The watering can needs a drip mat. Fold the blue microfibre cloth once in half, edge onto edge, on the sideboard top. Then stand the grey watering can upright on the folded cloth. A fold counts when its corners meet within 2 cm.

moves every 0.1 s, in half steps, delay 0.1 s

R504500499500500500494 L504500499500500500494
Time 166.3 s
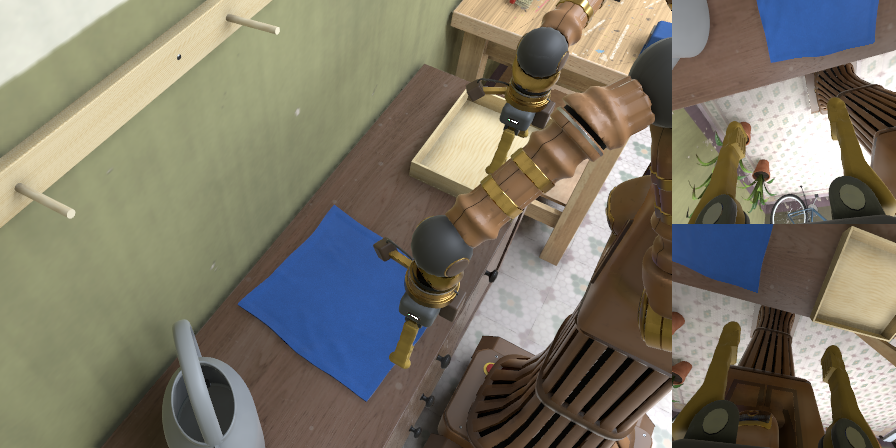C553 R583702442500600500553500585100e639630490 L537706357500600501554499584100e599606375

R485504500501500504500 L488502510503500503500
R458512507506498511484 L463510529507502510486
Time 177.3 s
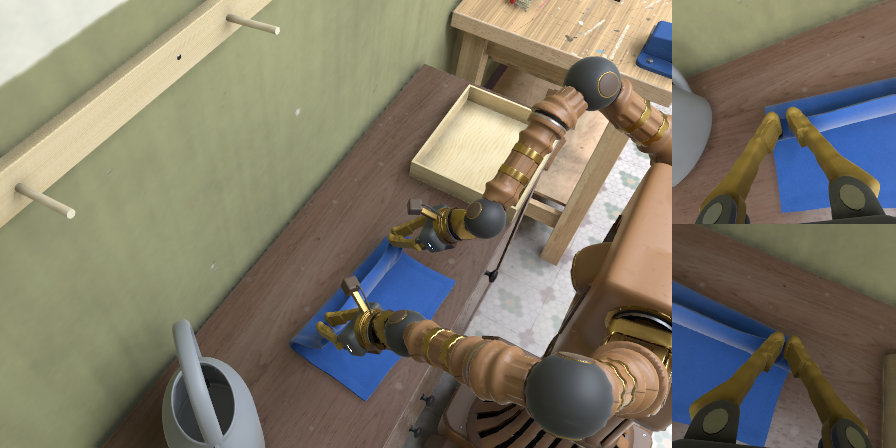C553 R539758433434569530542500591002e623679461 L505757384443569543561500580008e576668315

R565554452501500504500e469548501 L566554443e490570430
R553550462e466558513 L554550453501498502500e487546466
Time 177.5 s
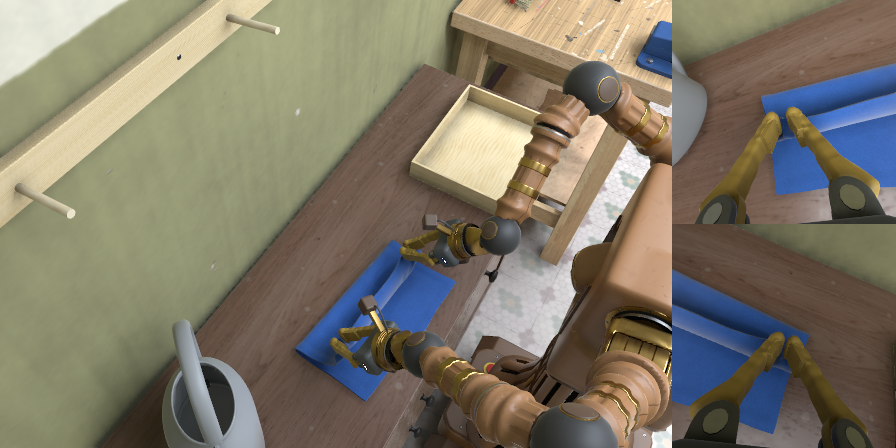C553 R545762429433568531542501591002e623680458 L511762379442568545561500579008e577676303

R544544467503500501500e467562517 L544544461e484522497
R534534475e472558517 L535534470501498502500e481508512
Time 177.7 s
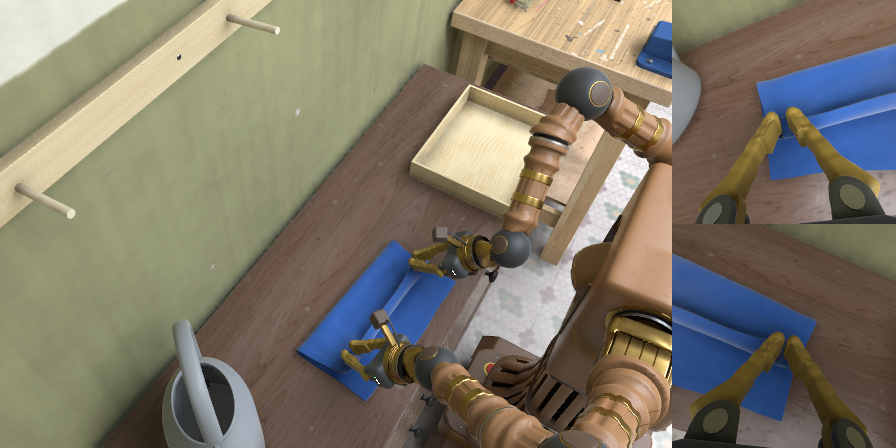C553 R549767425433567531542501591002e620683458 L516768375442568544561500580008e578681297

R526526481501500502500e478548515 L522514478e483500518
Re485534513 L512500486e483498518
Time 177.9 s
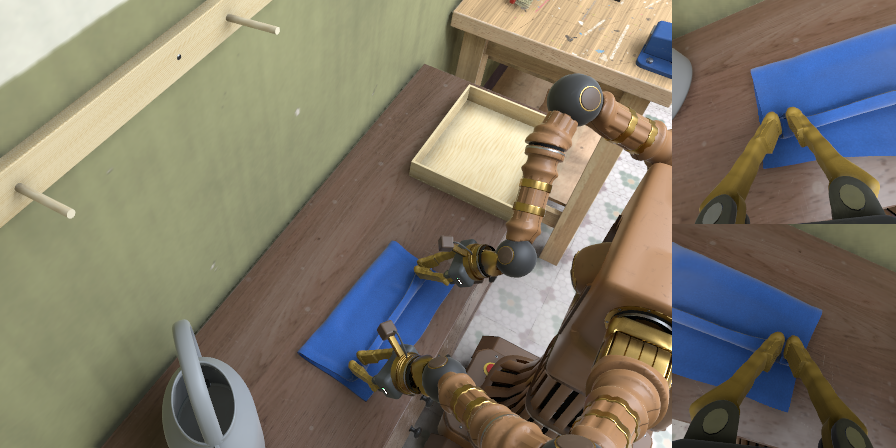C553 R552770423433567531542500591002e618687459 L519771373441568544560500580008e578682296

R509506495 L504492492501500504500e483498518
L499488496e483498518
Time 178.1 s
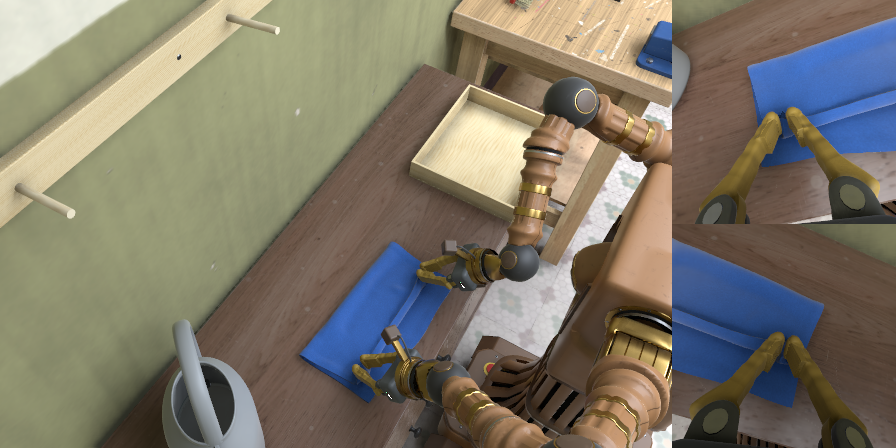C553 R553771423432567531542501591002e617689459 L520773372441568544560500580008e578682296

hold
hold
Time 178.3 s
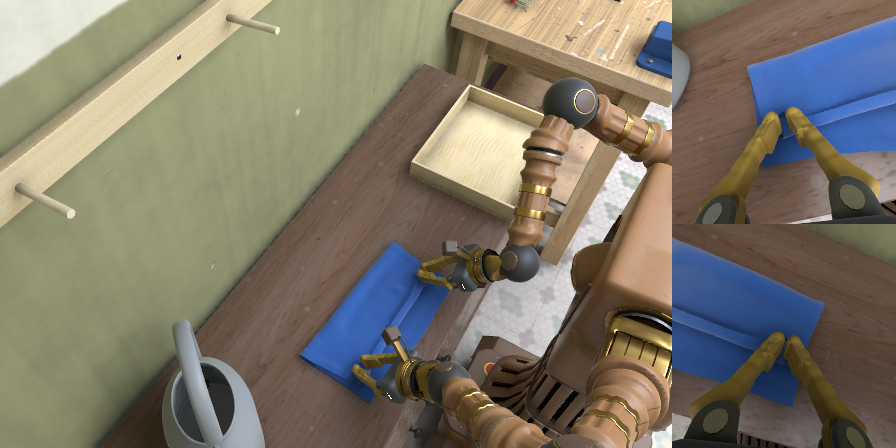C553 R553771422432567531542501591002e617690460 L520773372441568544560500580008e578682296

hold
R502498499502500499538 L499488496501500504532
hold
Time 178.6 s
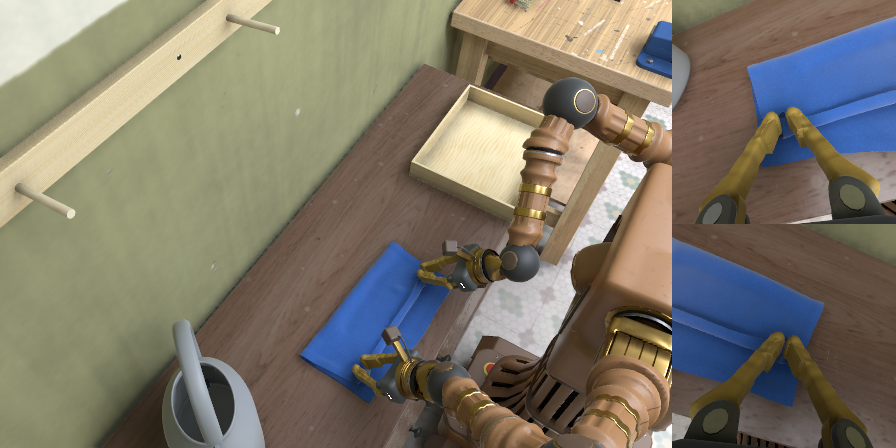C553 R553771422432567531542501591002e617690460 L520773372441568544560500580008e578682296

hold
L497486499
